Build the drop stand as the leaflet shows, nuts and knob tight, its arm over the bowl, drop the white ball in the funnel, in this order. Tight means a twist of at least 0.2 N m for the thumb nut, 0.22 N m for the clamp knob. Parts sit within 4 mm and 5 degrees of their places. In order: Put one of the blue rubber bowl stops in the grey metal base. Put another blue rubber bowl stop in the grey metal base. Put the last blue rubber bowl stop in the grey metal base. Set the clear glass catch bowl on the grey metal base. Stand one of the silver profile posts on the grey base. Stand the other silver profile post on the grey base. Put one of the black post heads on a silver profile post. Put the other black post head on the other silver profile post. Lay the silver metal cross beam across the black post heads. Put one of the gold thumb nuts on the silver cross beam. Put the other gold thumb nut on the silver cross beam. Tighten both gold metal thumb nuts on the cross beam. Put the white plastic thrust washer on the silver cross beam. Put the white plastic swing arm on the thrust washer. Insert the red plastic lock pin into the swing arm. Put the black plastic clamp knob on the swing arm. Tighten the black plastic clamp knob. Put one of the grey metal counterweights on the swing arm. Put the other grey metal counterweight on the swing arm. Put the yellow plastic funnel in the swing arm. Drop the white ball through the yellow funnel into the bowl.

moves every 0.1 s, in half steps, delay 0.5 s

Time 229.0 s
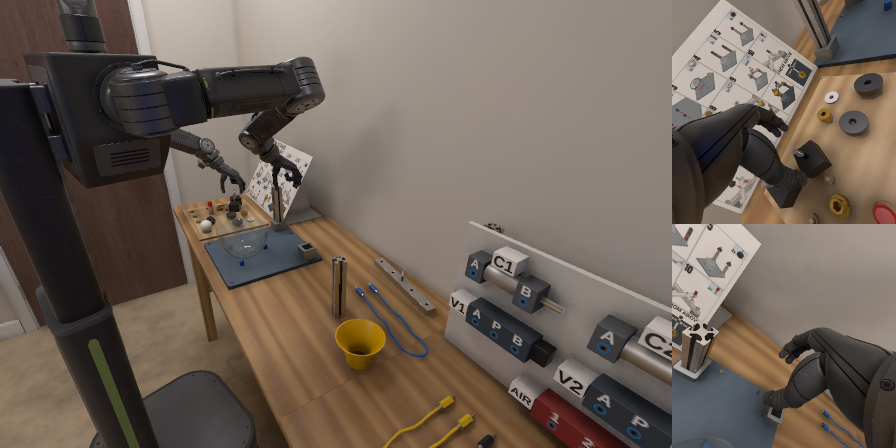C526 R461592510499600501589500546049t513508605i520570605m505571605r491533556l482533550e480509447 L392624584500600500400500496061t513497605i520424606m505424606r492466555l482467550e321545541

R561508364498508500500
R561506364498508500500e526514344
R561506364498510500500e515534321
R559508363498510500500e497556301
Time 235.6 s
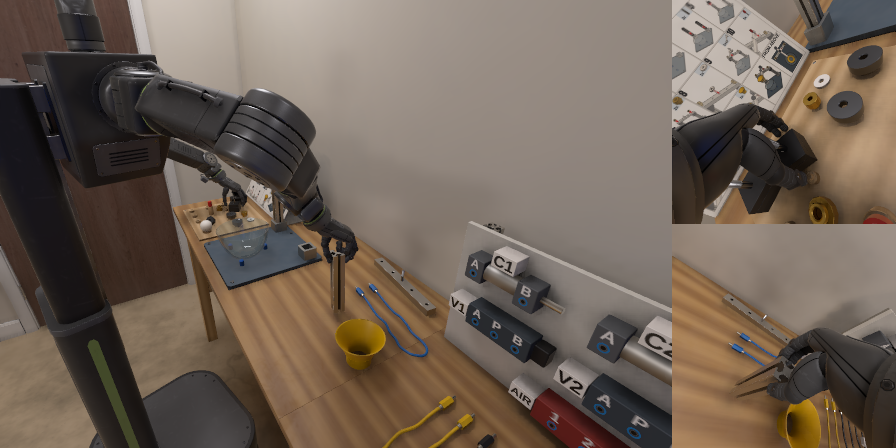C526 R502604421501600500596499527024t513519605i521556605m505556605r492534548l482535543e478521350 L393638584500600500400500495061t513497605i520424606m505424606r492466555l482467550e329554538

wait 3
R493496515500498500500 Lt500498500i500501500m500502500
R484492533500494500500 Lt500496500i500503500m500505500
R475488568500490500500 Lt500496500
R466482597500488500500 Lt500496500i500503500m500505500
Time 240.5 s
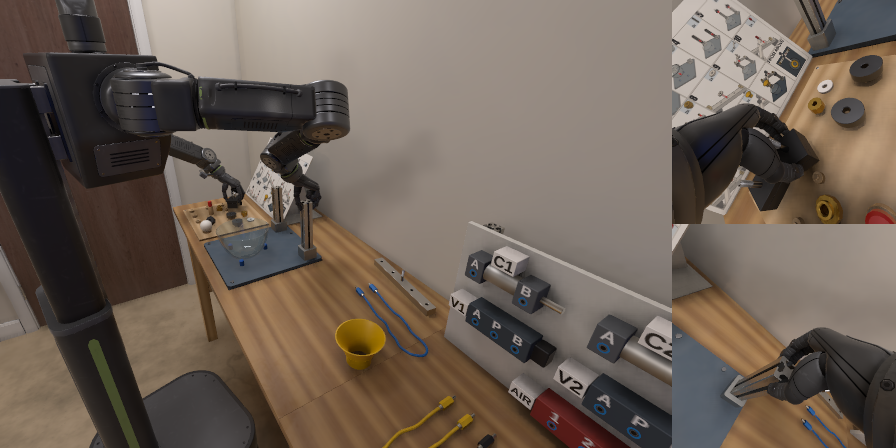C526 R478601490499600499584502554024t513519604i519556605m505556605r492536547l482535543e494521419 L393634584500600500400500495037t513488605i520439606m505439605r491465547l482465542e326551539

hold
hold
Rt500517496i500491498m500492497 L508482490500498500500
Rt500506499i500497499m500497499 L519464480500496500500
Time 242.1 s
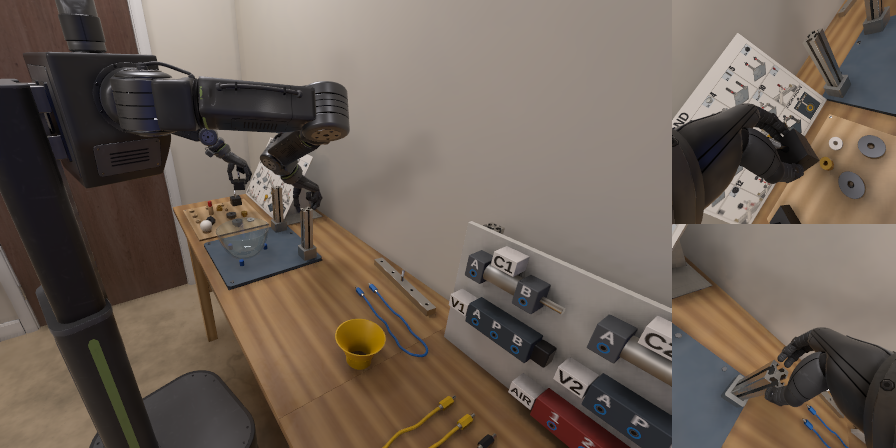C526 R478599490499600499585501553040t512512605i519565605m505565606r492536549l481534544e493521419 L407606567499600501402499482037t513488605i520439606m505439605r491465547l482465542e318535543

R611560440500506498500r500500501l500500501e509530430 L591470383498486500500
R614566437500506498500e506528436 L595468384498486498500
R615572435500506500500e502538437 L597472386500486498500
R615572433500506498500e499538447 L600472391500484498500
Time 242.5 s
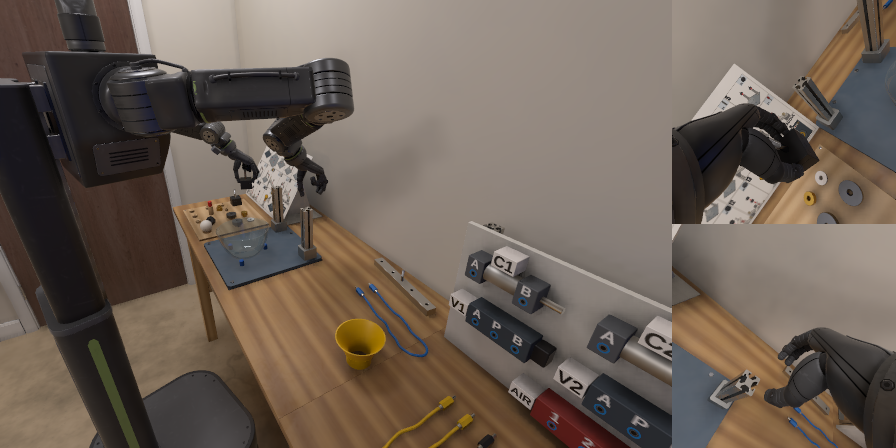C526 R483587487499600499586501551043t512511605i520566605m505567606r492534554l482533549e495511414 L419599548500600501403500474037t513488605i520439606m505439605r491465547l482465542e323536545

R615570435502506498500e497546450 L599472393500484500500e645526472
R615570435502506498500e495546458 L599474393500486500500e652494472
R615568435500506498500 L602474398500486500500e659462467
R617566433500506498500 L609472403500486498500e662434460
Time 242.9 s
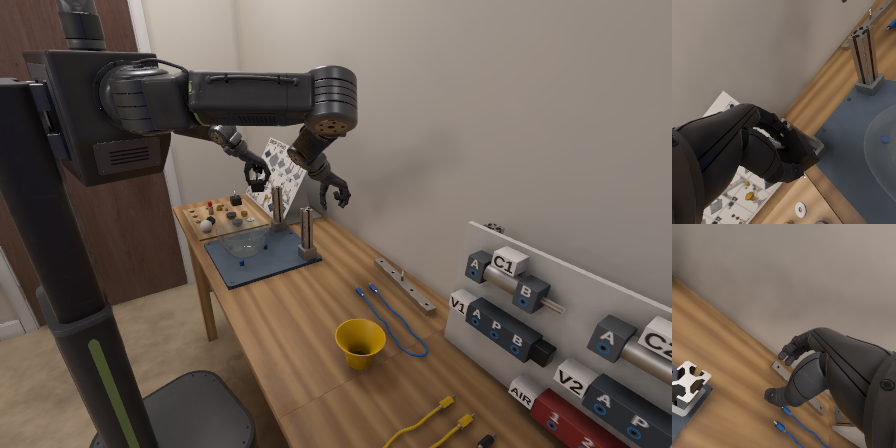C526 R501596478499600499588501548042t512512605i520566605m505567606r492534555l482533550e496514403 L434595529500600500406500466037t513488605i520439606m505439605r491465547l482465542e338542545

R618566436500506498500 L612474410500486498500e659420447
R616566439500506498500 L611478414500486500500e650418433
R606564445500506498500 L595496422500486500500e626430427
R592560455e492554529 L575514437500488498500e600450428
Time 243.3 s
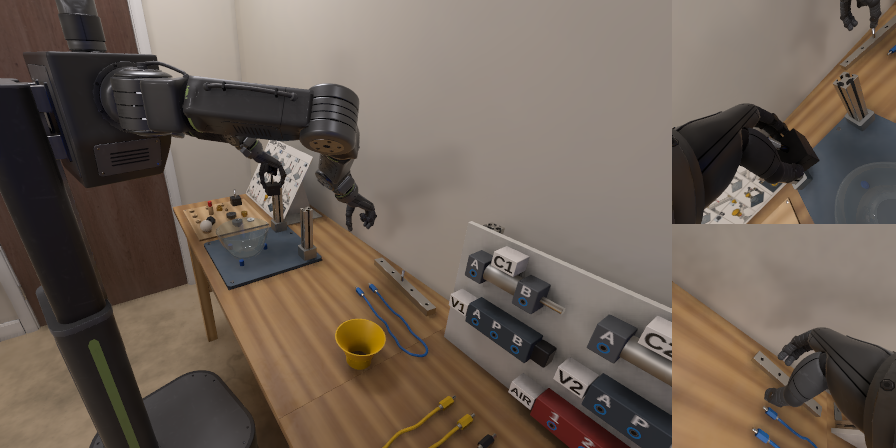C526 R520608468499600500589501545042t512512605i520566605m505567606r492534555l482533550e496521394 L451591511500600500409500458037t513488605i520439606m505439605r491465547l482465542e361547542

R564552469501504496500 L546526457500492498500e565476445
R537540481 L524528477
hold
hold
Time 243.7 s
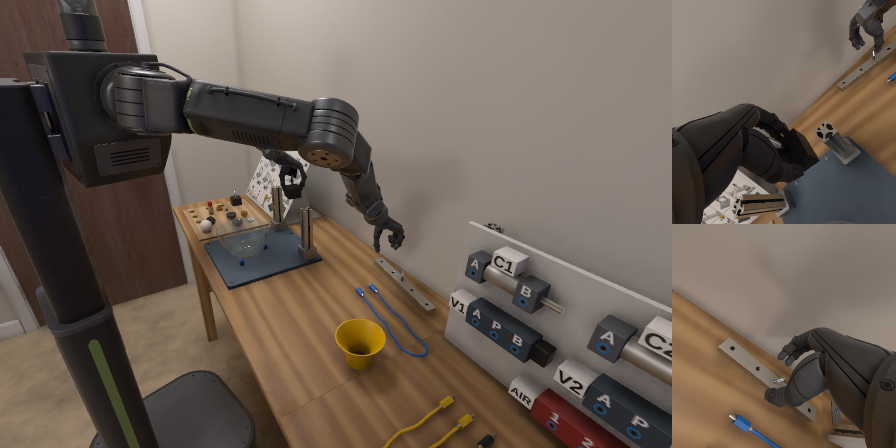C526 R540619457499600500591501542042t512512605i520566605m505567606r492534555l482533550e495526393 L470587496499600500413499451037t513488605i520439606m505439605r491465547l482465542e387536534

R496502501 L496502499
hold
hold
hold
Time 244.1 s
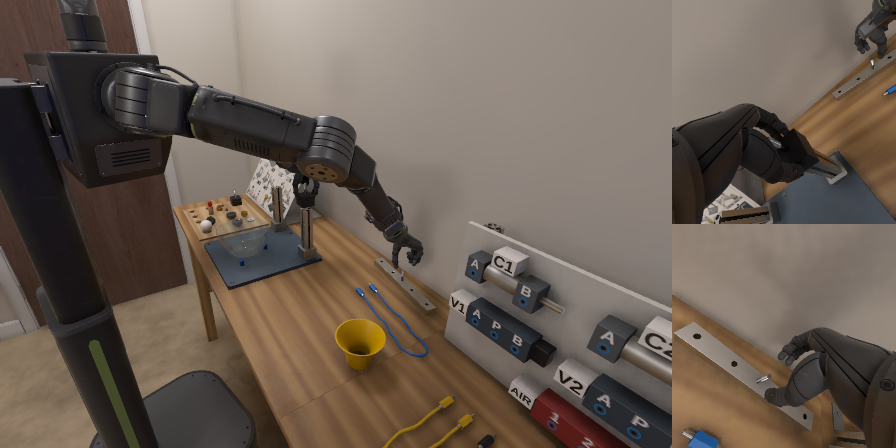C526 R551628452499600500591501541042t512512605i520566605m505567606r492534555l482533550e494534397 L478591489500600500415500447037t513488605i520439606m505439605r491465547l482465542e400530524

hold
hold
R493496503 L495498503500498500500
L495498503
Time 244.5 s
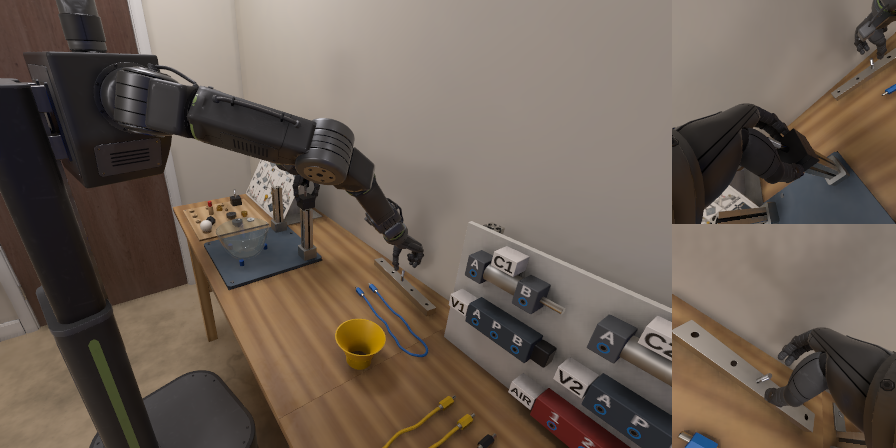C526 R551629452500600500591500541042t512512605i520566605m505567606r492534555l482533550e494535398 L478592489500600500415500447037t513488605i520439606m505439605r491465547l482465542e400530524

hold
L496500501
hold
hold
hold
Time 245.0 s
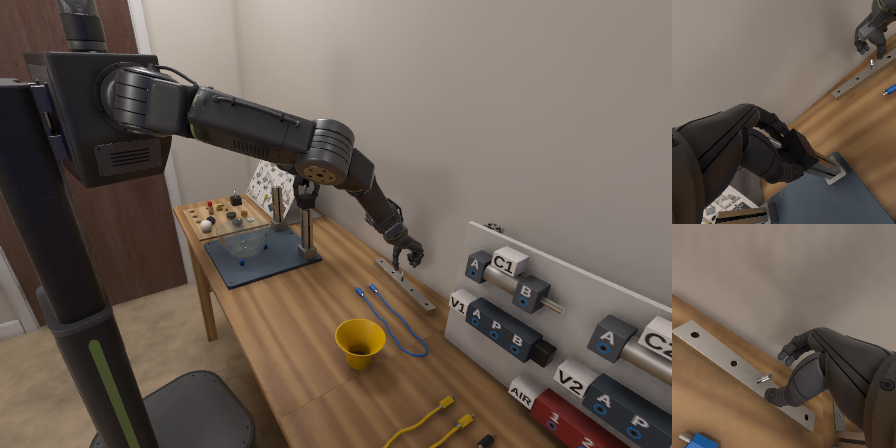C526 R551629452500600500591500540042t512512605i520566605m505567606r492534555l482533550e494535398 L478592489500600500415500447037t513488605i520439606m505439605r491465547l482465542e400531524

L497500503
L497502505498502498500
L498504508
L497508505499502496500
L497510505
L497514503
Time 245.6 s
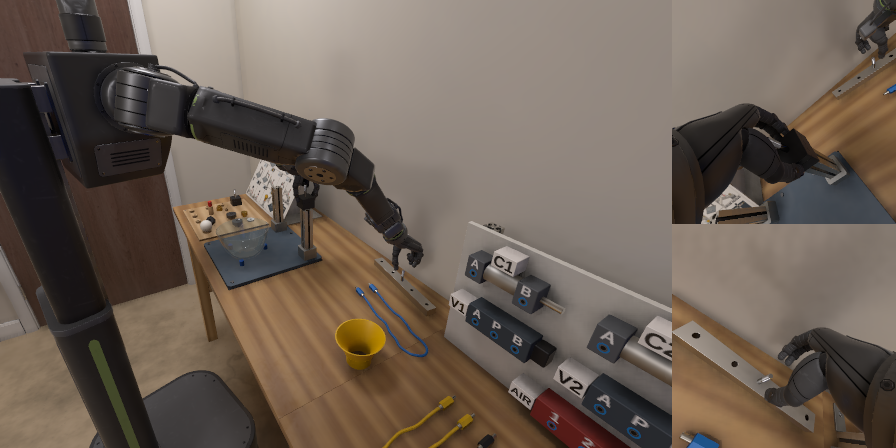C526 R551629452500600500591500540042t512512605i520566605m505567606r492534555l482533550e494535398 L478593489500600500416500446037t513488605i520439606m505439605r491465547l482465542e400531524

L498518502
L498522500
L498526500
L496528499
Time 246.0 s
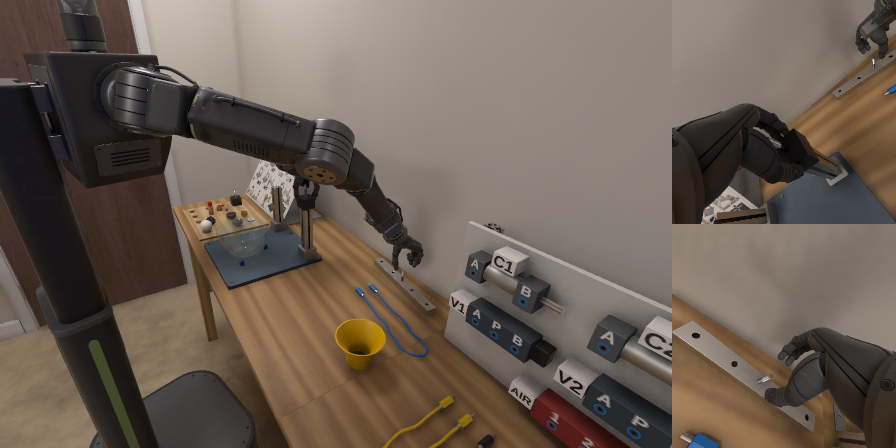C526 R551629452500600500591500540042t512512605i520566605m505567606r492534555l482533550e494535398 L478593490501600500415500447037t513488605i520439606m505439605r491465547l482465542e399531524

L496524499
L496518499
hold
hold
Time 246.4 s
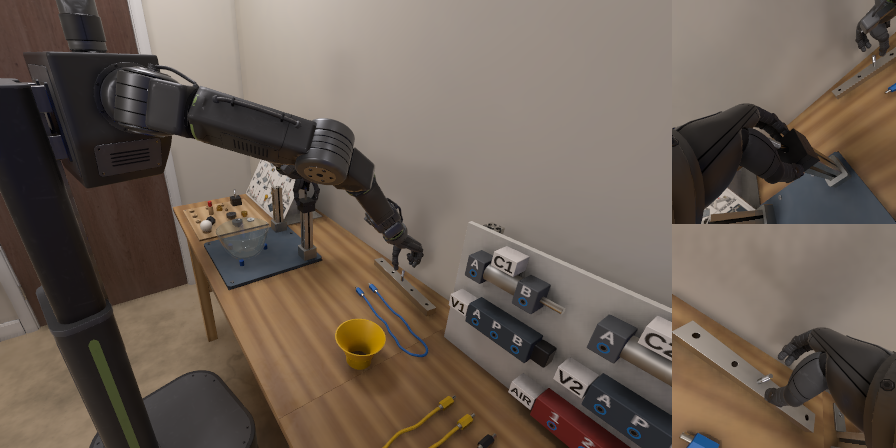C526 R551629452500600500591500540042t512512605i520566605m505567606r492534555l482533550e494535398 L478596491502600500415501447037t513488605i520439606m505439605r491465547l482465542e399533524

hold
hold
Lt501489499i499505499m500505499
Lt500499500i500500501m500501500
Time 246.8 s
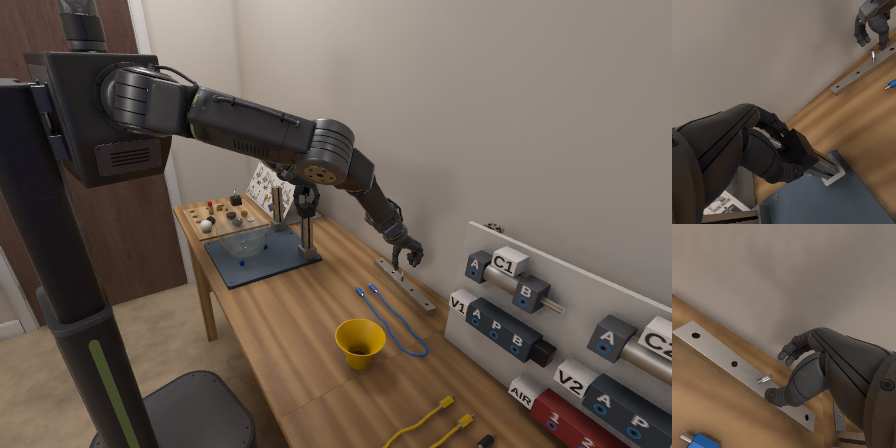C526 R551629452500600500591500540042t512512605i520566605m505567606r492534555l482533550e494535398 L478601491502600500415501447037t513488605i520439606m505439605r491465547l482465542e399536523

Lt500501500i500499500m500499500
Lt500501500i500498500m500498500
Lt500502500i500498499m500498500
Lt500502500i500497500m500497500
Lt500507500i500490500m500491500r500500502l500501503
L496498501t500508500i500488500m500489500r500501503l500501502
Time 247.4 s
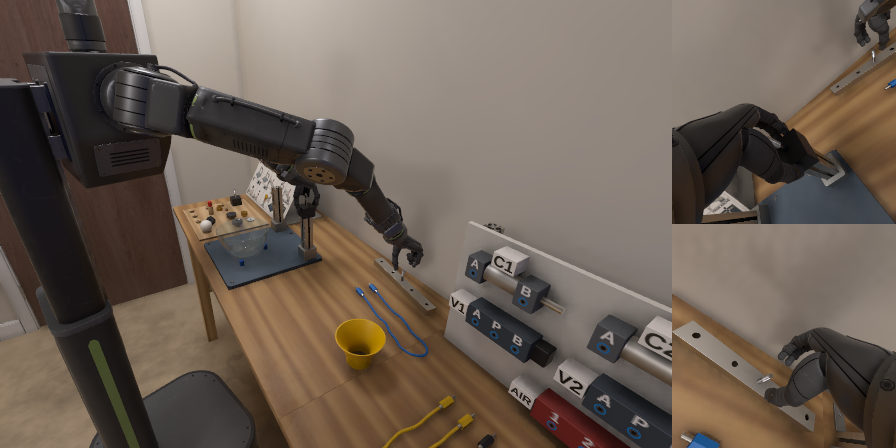C526 R551629452500600500591500540042t512512605i520566605m505567606r492534555l482533550e494535398 L478601491502600500415501447039t513489605i520438606m505438605r491465547l482465542e399536523

Lt500505500i500491499r500502506l501502505
Lt500501500r500501505l500501502
L498496500i500499500l501502503
L498488500r500500502l500501502
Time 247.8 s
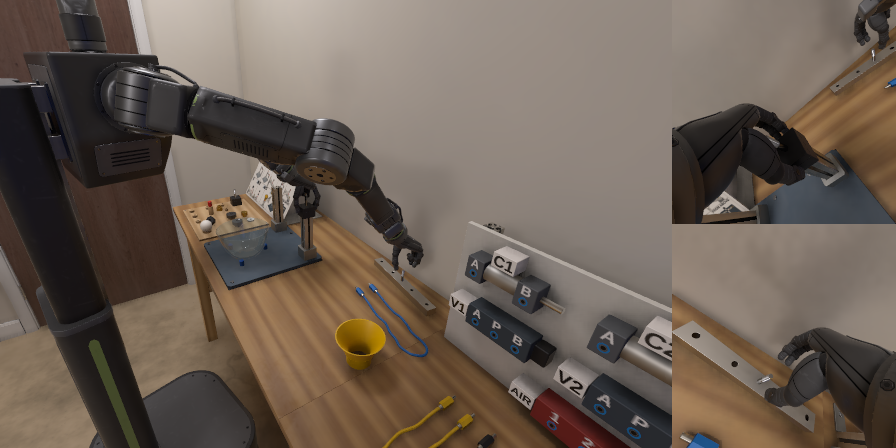C526 R551629452500600500591500540042t512512605i520566605m505567606r492534555l482533550e494535398 L478601491502600500415501447045t513492605i520435606m505435605r491465547l482465542e399536523

L495472503r500500502l501501502e498482508
L487452512e494470517
L476436527r500500501l500500501e480456535
L460428544
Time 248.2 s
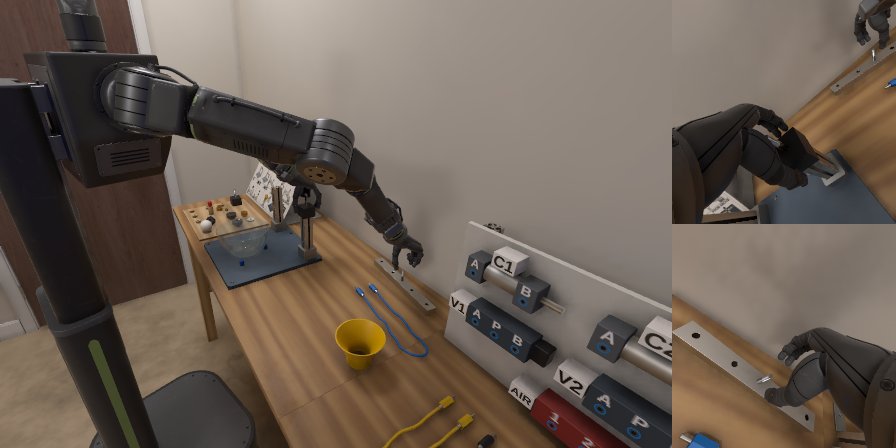C526 R551629452500600500591500540042t512512605i520566605m505567606r492534555l482533550e494535398 L478601491502600500415501447061t513498605i520424605m505425605r491466552l482467547e399536523

L445438564500502502500
L429458581l500499501
L418486595e409478568
L410506603e398486566
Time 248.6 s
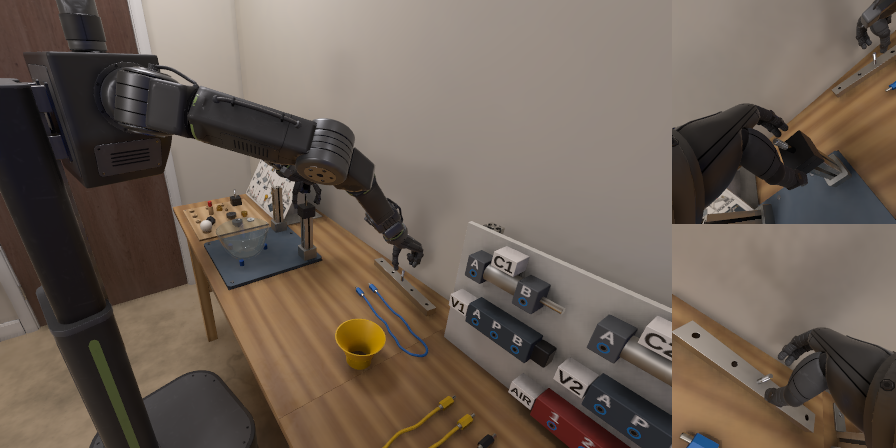C526 R551629452500600500591500540042t512512605i520566605m505567606r492534555l482533550e494535398 L478597491502600500415501447060t513497605i520424606m505425605r491466555l482468549e398534524

L407520609e389494560
L405526614e384496552
L405530616
L405532616500502500500
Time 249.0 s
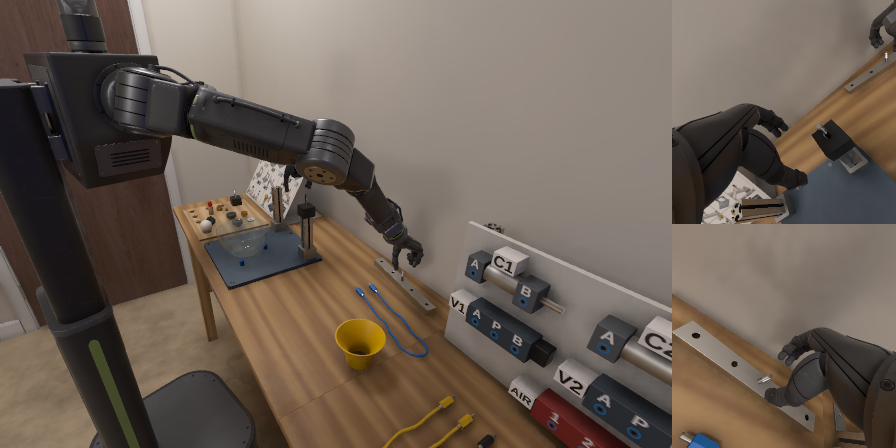C526 R551629452500600500591500540042t512512605i520566605m505567606r492534555l482533550e494535398 L469588502502600500415501448060t513497605i520424606m505425605r492466555l482467550e390527534

L405532614
L405530614e392496517
L404526612e395486512
L404522612502500502500
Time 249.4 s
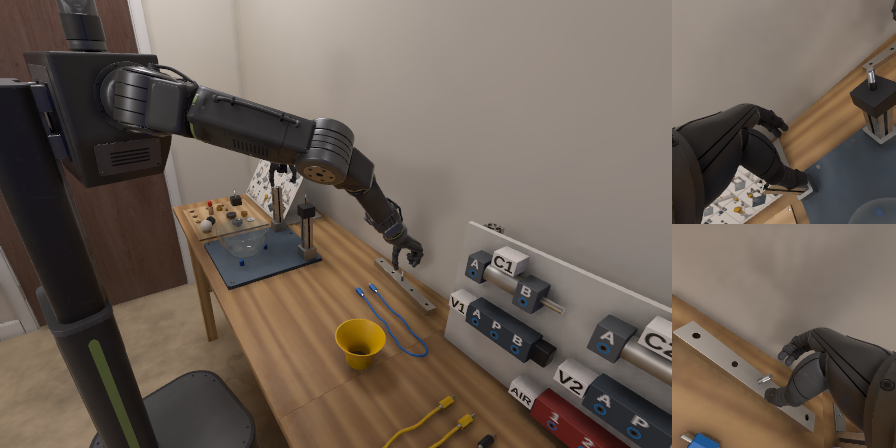C526 R551629453500600500591500540042t512512605i520566605m505567606r492534555l482533550e494535398 L455591520501600499415501448060t513497605i520424606m505425605r492466555l482467550e373526544

L404524612
L406526610
L406526610500502500500
L404526610e438488493
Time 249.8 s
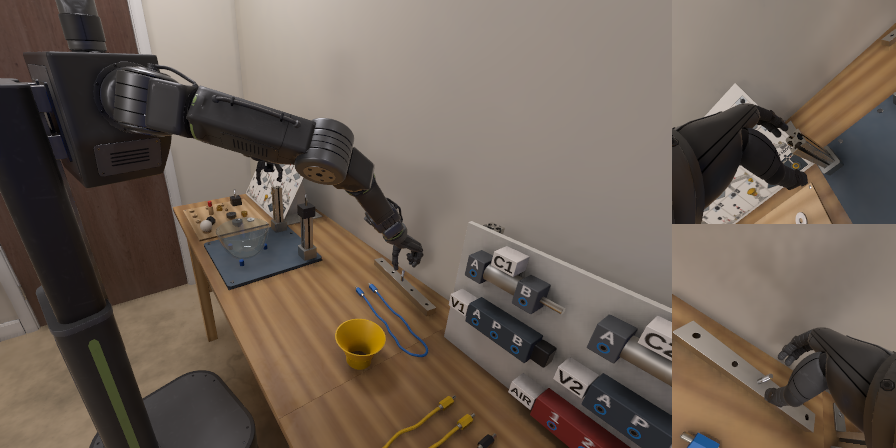C526 R551629452500600500591500540042t512512605i520566605m505567606r492534555l482533550e494535398 L440596539502600499414501449060t513497605i520424606m505425605r492466555l482467550e353526549

L406524612e452482494
L408524611
L408526611
L406528610502500500500e482502496
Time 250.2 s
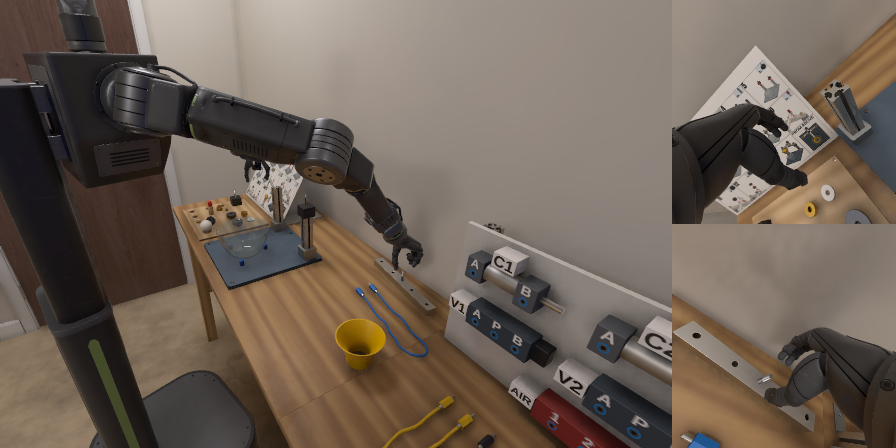C526 R550629452500600500591500540042t512512605i520566605m505567606r492534555l482533550e494535398 L425600557500600500414500449060t513497605i520424606m505425605r492466555l482467550e337524550

L409536607e489518495
L417548600
L430560587
L446572570
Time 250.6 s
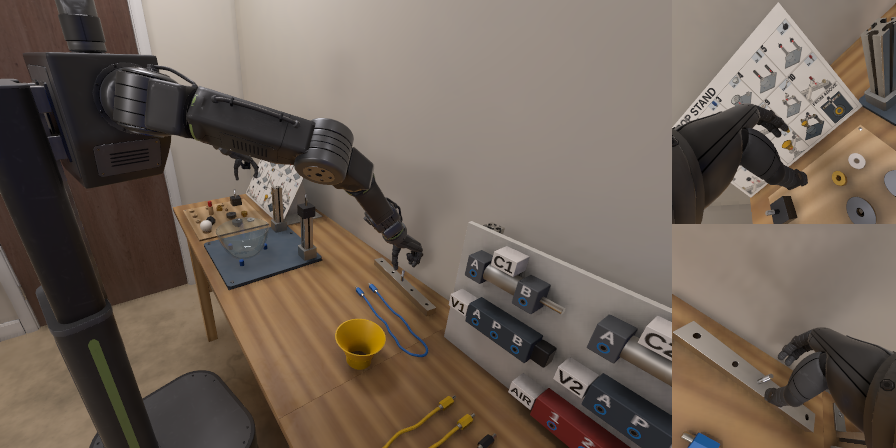C526 R550629453500600500591500540042t512512605i520566605m505567606r492534555l482533550e494535398 L410605575501600499413500450060t513497605i520424606m505425605r492466555l482467550e328522548

L461570549
L476558525
L490538510
L496520501
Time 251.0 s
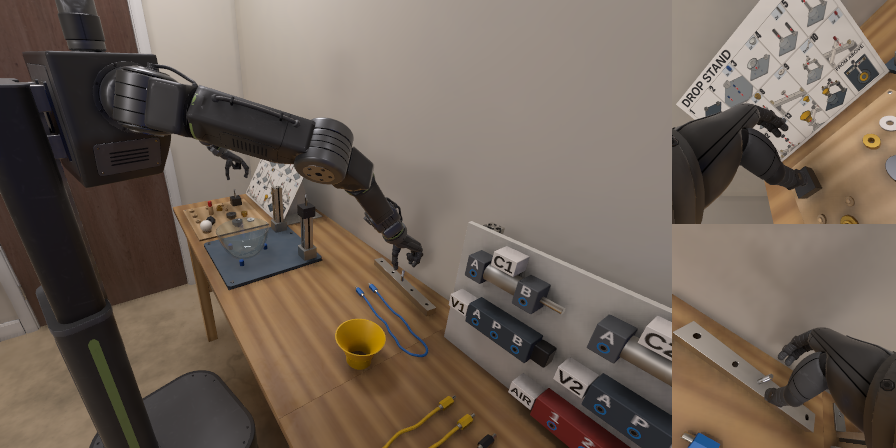C526 R550629453500600500591500540042t512512605i520566605m505567606r492534555l482533550e494535398 L396611593500600499413500450060t513497605i520424606m505425605r492466555l482467550e325523548

hold
hold
hold
hold
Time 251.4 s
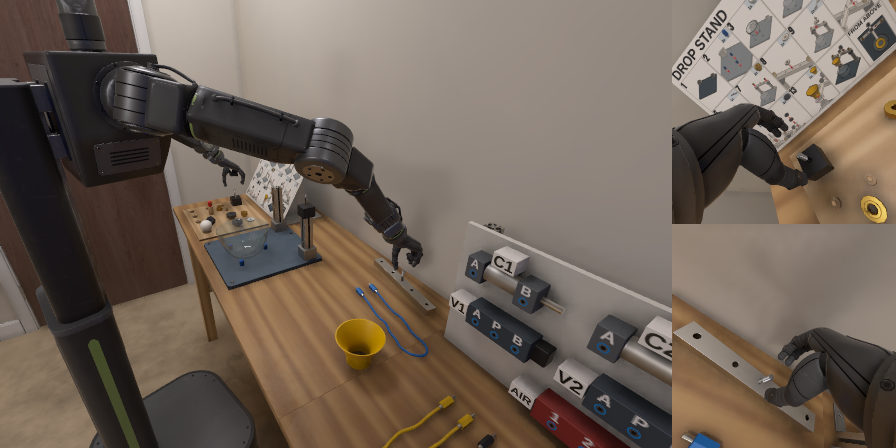C526 R550629453500600500591500540042t512512605i520566605m505567606r492534555l482533550e494535398 L389622601500600500413500450060t513497605i520424606m505425605r492466555l482467550e327535546

hold
L501498496
R499500496 L501498494
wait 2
R498498498 L501496496
hold
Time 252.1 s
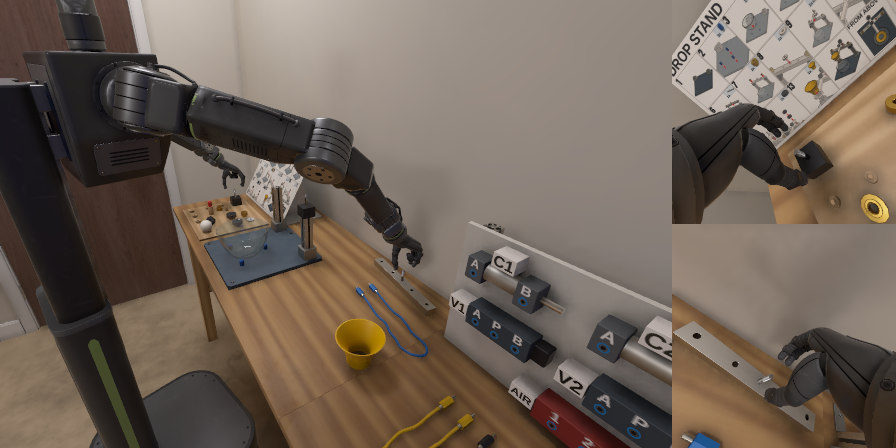C526 R550629453500600500591500540042t512512605i520566605m505567606r492534555l482533550e494535398 L389624602501600500413500450060t513497605i520424606m505425605r492466555l482467550e328537546

hold
L498508498
L497522497
L497542497
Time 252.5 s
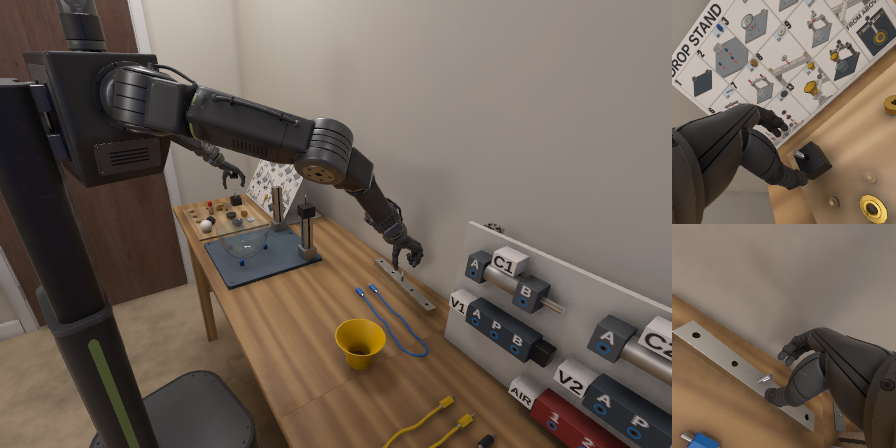C526 R551629452500600500591500540042t512512605i520566605m505567606r492534555l482533550e494535398 L389624601500600500413500450060t513497605i520424606m505425605r492466555l482467550e328537546

L497556497
L498562498
L498560498
L498548498502500500500
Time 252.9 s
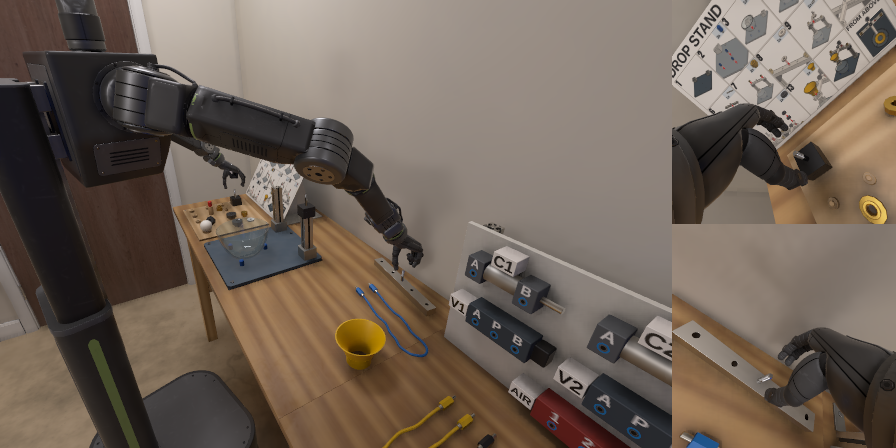C526 R551629452500600500591500540042t512512605i520566605m505567606r492534555l482533550e494535398 L390624601500600500413500450060t513497605i520424606m505425605r492466555l482467550e328537546

L498534498
L498518498
hold
hold
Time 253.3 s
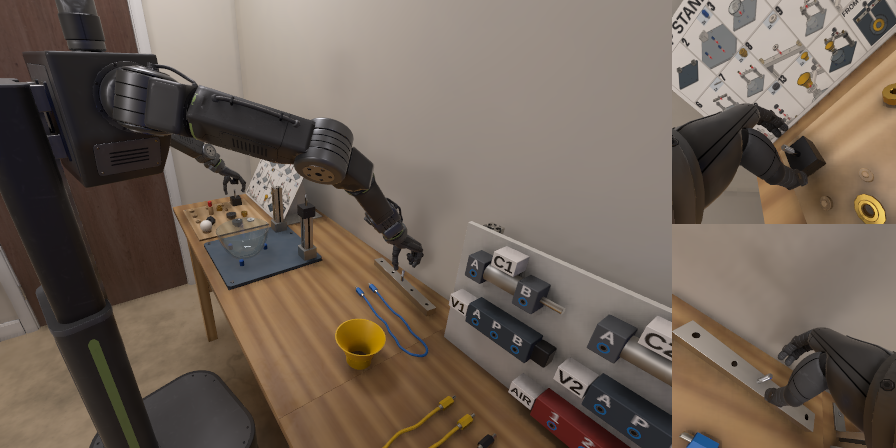C526 R551629452500600500591500540042t512512605i520566605m505567606r492534555l482533550e494535398 L389632601500600500413500450060t513497605i520424606m505425605r492466555l482467550e331544544

hold
Rt500501500m500499500 Lt500498500i500502500m500503500
Ri500499500 L498498498t500496500i500504500m500505500
Lm500505500
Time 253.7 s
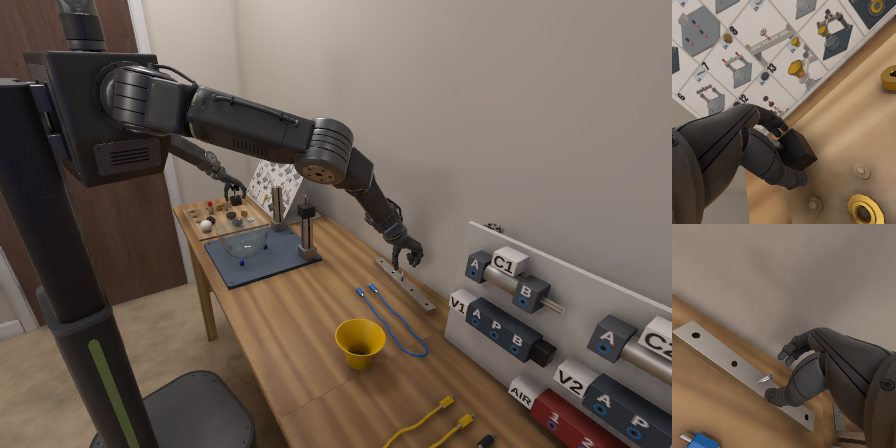C526 R551629452500600500591500540042t512512605i520566605m505567606r492534555l482533550e494535398 L389638601500600500413500450060t513497605i520424606m505425605r492466555l482467550e335550542

Lt500496500i500504500m500505500
Lt500496500i500504500m500505500
Li500504500m500505500
Lt500496500i500505500m500505500
Lt500496500i500505500m500505500
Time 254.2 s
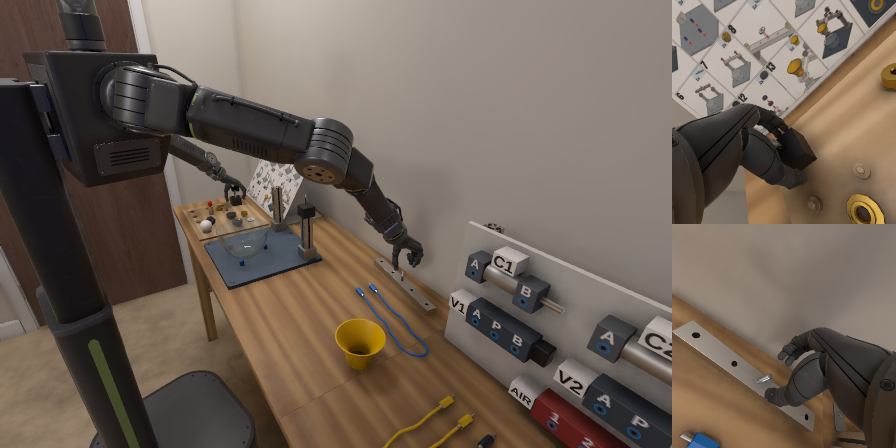C526 R551629452500600500591500540041t512512605i520566605m505567606r492534555l482533550e494535398 L389639601500600500413500450058t513496605i520425606m505426605r492466555l482467550e335551541

Lt500496500i500505500m500505500
Lt499500500i500506500m500501500
R498502500 Li500506500
R496514499 Lt500497499i500502499m500502499
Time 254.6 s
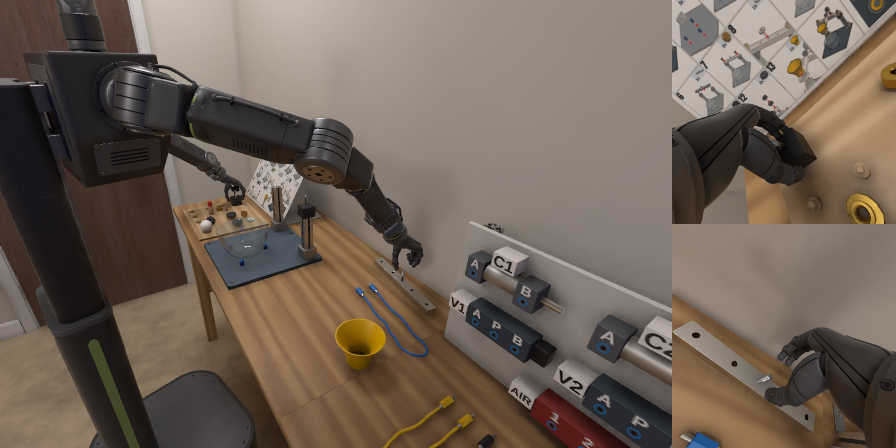C526 R551629452500600500591500540040t513513605i520566605m505566606r492534555l482533550e494535398 L389639601500600500413500450047t513491605i520431606m505433605r492466555l482467550e335551541

R496528501 Lt501487498i499504499m500506498r500500499l501500498
R494546501 Lt502480496i499507498m500509497r500500497
R496558501 Lt502479496i499509498m500510497
R496562501 L500490498t502479496i499511498m500511497l501500498
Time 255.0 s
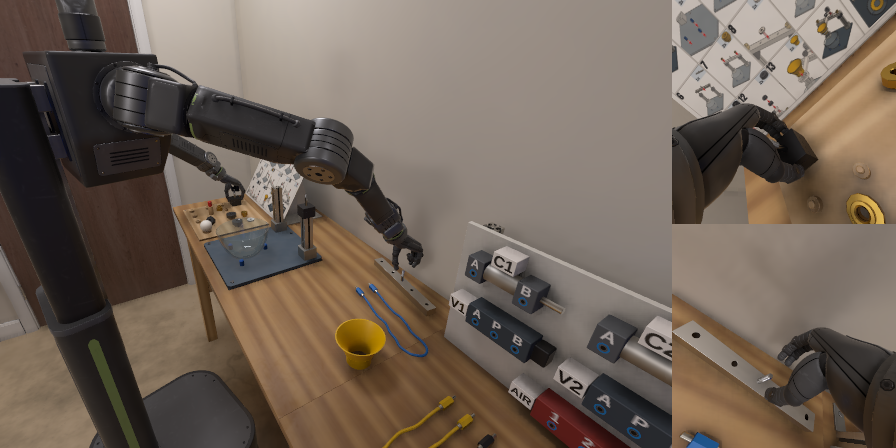C526 R551629452500600500591500540040t513513605i520566605m505566606r492534555l482533550e494535398 L389639601500600500413500450040t513489605i520436606m505437606r492466555l482467550e335551541

R498556500 L503480497r500500498
R498544500 L502472498r500500498l500500498
R498532498 L500470498r500500498l500500498
R498518498
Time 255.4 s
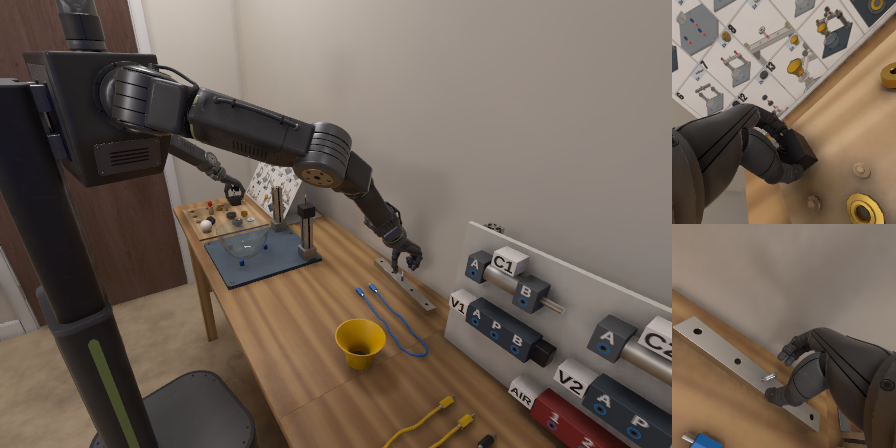C526 R550632453500600500591500540040t513513605i520566605m505566606r492534555l482533550e493538400 L389639601500600500413500450038t513488604i520438605m505438605r492466554l482467549e335551541

L498486498r500500498l500500498
hold
hold
Li499510498r500499498l500499499
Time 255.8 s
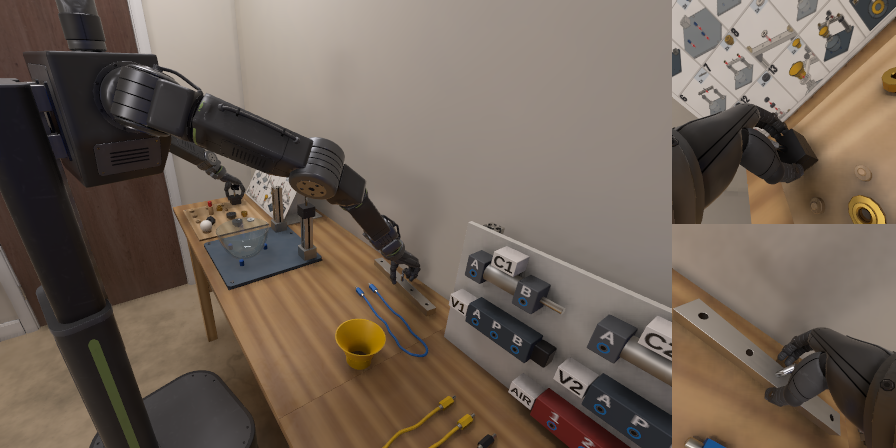C526 R550641453500600500591500541040t513513605i520566605m505566606r492534555l482533550e490546406 L390637601500600500413500450037t513488604i520438605m506438605r492466552l483467547e334549542

hold
Rt500505500i500495500m500494500 L505494495e509492506
L519486490
Rt500505500i500495500m500494500 L543472483
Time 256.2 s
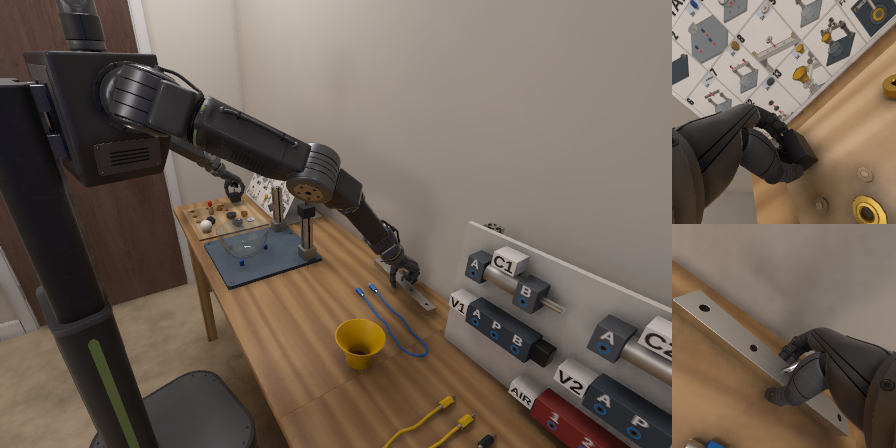C526 R550645453500600500591500540040t513513605i520566605m505566606r492534555l482533550e488549408 L390634601500600501413500450037t513488604i520438605m506438605r492467549l482467545e333547543

Rt500505500i500494500m500494500 L571456475r500499499l500499499
Rt500505500i500495500m500494500 L596444466500498500500
Rt500502500m500499500 L611436461
Rt501508498i500496499m500496498l500500499 L613430451
Rt501516496i499493498m500492497r500500498l500500498 L607426440e586404519
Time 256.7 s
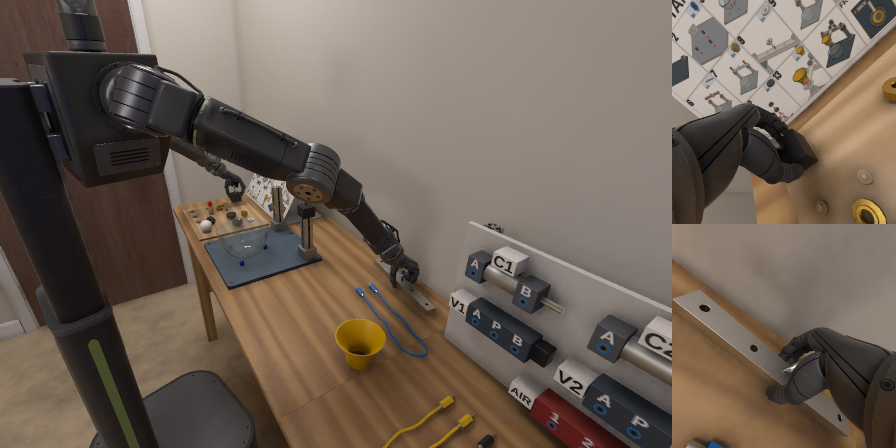C526 R550645453500600500591500540033t513516605i520562605m505562606r492534555l482533550e488549408 L391634601500600500413500450037t513488604i521438605m506438605r492466548l482466544e333545544

Rt502522493i499490497m500489495l501500498 L598424427498498502500e559418509
Rr500500497l501500498 L592422416e520460504
Rt502522493i499489497m500489496l501500498 L590422409500496500500e496492501
Rr500500498 L586420404
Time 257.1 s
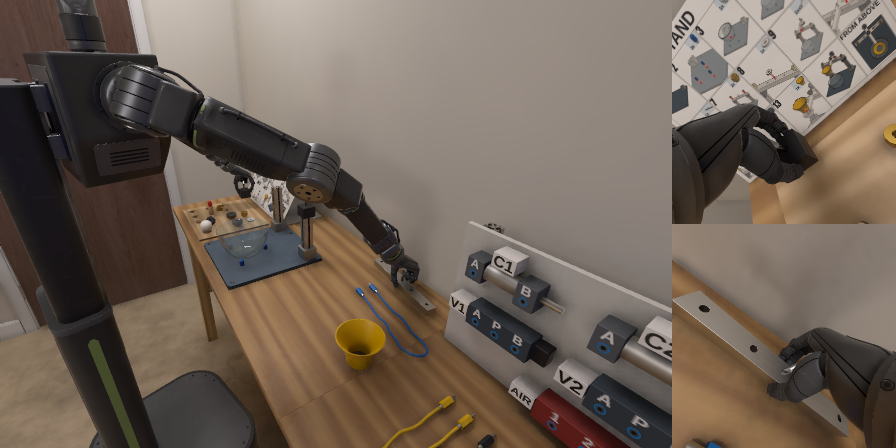C526 R551645453500600500591500540027t513519605i520558606m505558606r492534555l482533550e488549408 L404627596500600500414501450037t513488604i521438605m506438605r492465547l481465543e340536548

Rr500500498l500500498 L581420403
L575420400500498498500
Rr500500498l500500498 L563424391
L548426382e525474499
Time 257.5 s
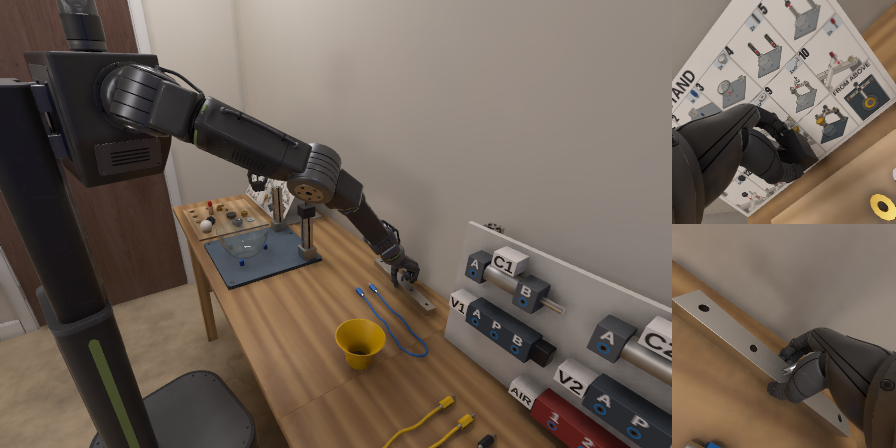C526 R551645453500600500591500540024t513520604i520557605m505557605r492534553l483533548e488548408 L422615586500600500414499450037t513488604i521438605m506438605r492465547l481465543e350523550

R494496499r500500498l500501498 L538434375e527476498
L534442374498498500500e538476496
R494490499 L531464386
R494484499r499501499l500501499 L528490408
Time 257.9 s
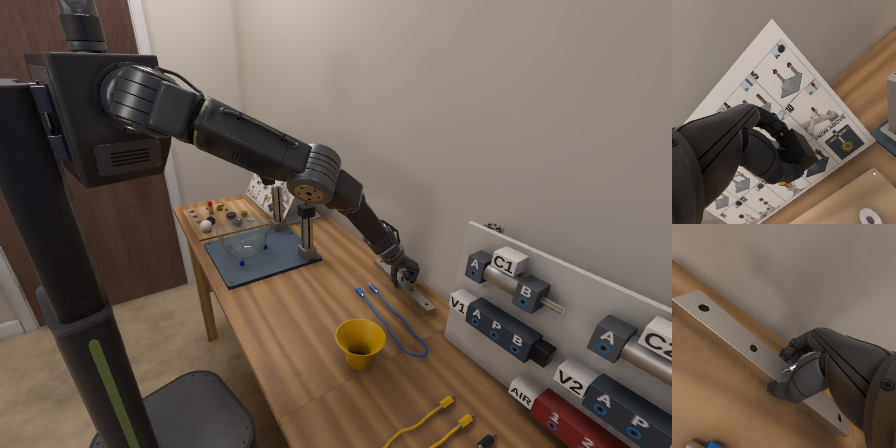C526 R551645453500600500591500540024t513520604i520557605m506558605r492534551l482533546e488549408 L436602571500600501414500448037t513488604i521438605m506438605r492465547l481465543e350521550

R494474499 L522512435t503479496m499510497r499499500
R496468499 L512522462
R496468499 L504520480500500500500
R494476499r500501499
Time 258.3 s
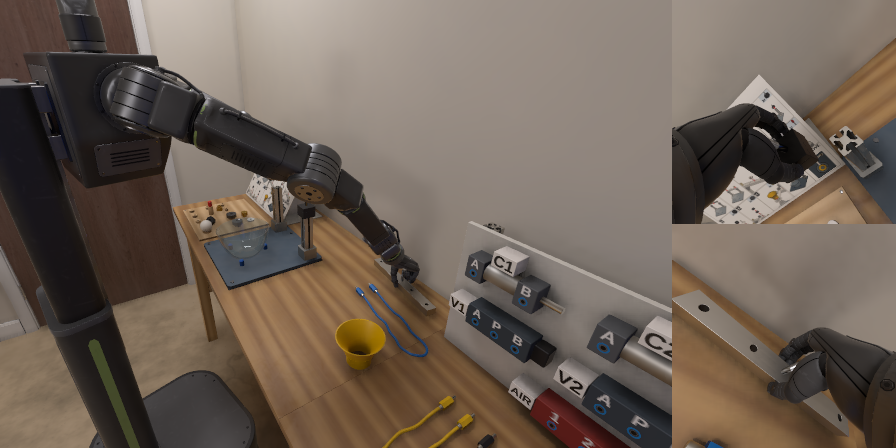C526 R550645453500600500591500540024t513520604i520557605m506558605r492534549l482534544e488548408 L443591551501600501415501447037t513488604i521438605m506438605r492465547l481465543e354517550

hold
hold
hold
hold
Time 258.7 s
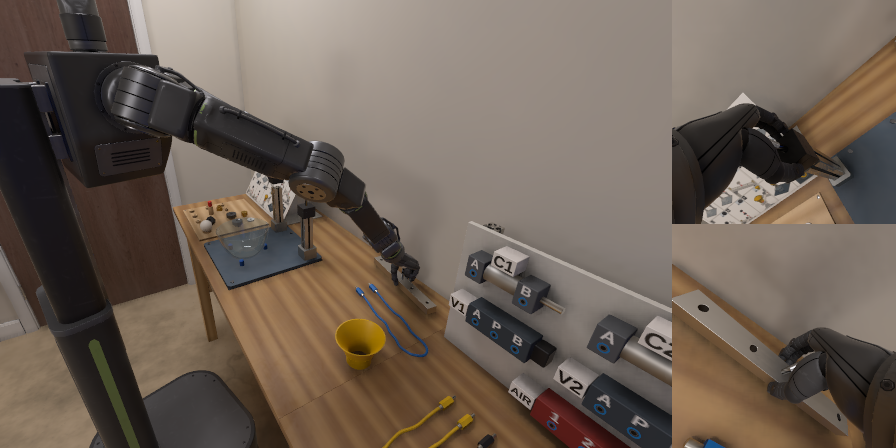C526 R550642453500600500591500541024t513520605i520557605m506558605r491535548l482535543e490546405 L448591539500600500415500447037t514488604i521438605m505439605r491464547l481465543e360519549

hold
hold
R494494499 L493498503t500479496
hold
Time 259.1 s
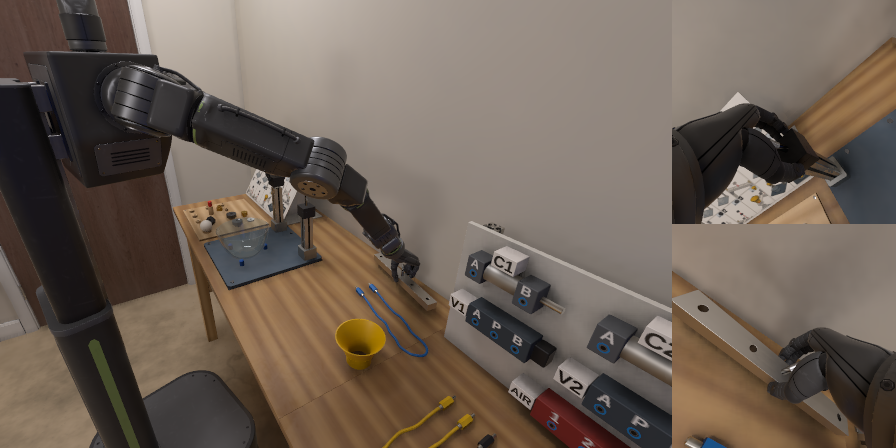C526 R550640453500600500591500540024t513520605i520557605m506558605r491535547l482535543e490544404 L448593538500600500415500447037t514488604i520438605m505439605r491464547l481465543e361520548

hold
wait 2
L496500499
L496504501500502500500
L495508503502504500500
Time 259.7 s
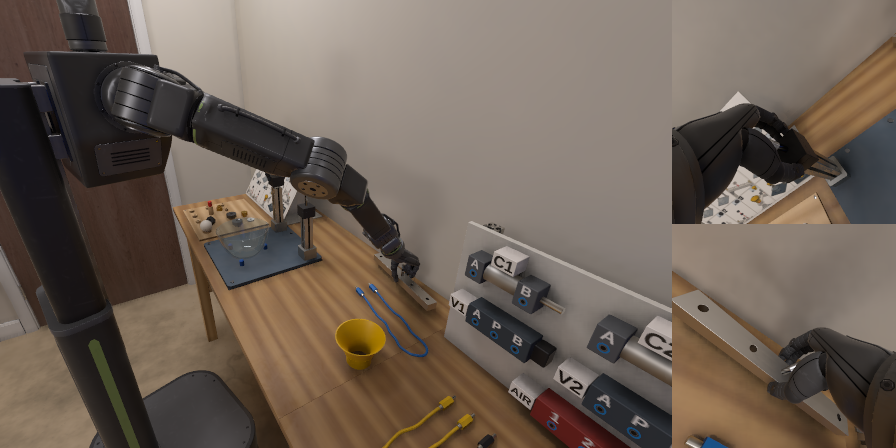C526 R550640453500600500591500541024t513520605i520557605m506558605r492535547l482535543e491544404 L448593538500600500415500447037t514488604i520438605m505439605r491464547l481465543e361520548

L493510503502506500500
L493512503
L494514501
L494518501
L496522501
L496526501
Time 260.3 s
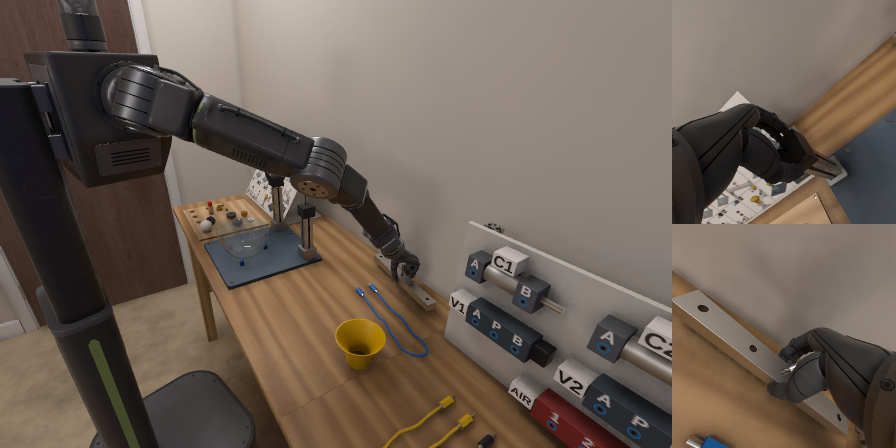C526 R550640453500600500591500540024t513520605i520557605m506558605r492535547l482535543e491544404 L448593538500600500415500447037t513488604i520438605m505439605r491464547l481465543e361520548

L496530499
L497524497e511512496
L496516499
L496508499
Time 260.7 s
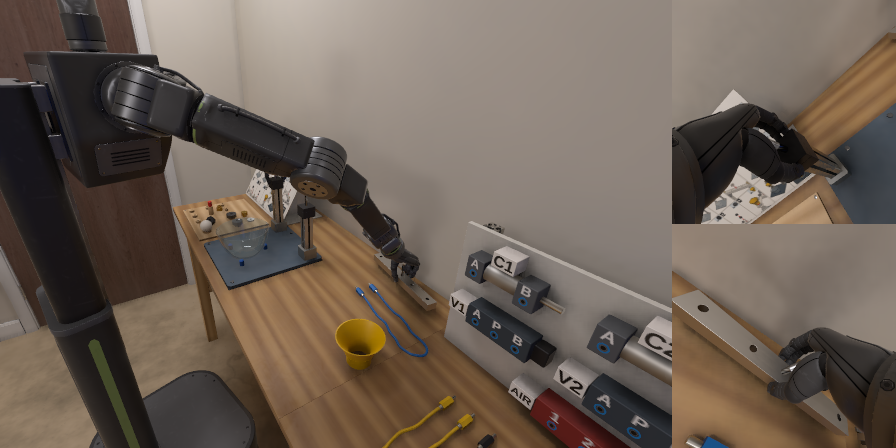C526 R550640453500600500591500540024t513520605i520557605m506558605r492535547l482535543e491544404 L447596539500600501414500449037t513488604i520438605m505439605r491464547l481465543e360521548

hold
hold
hold
R487486512e506490510 Lt500484498i499507499m500507499
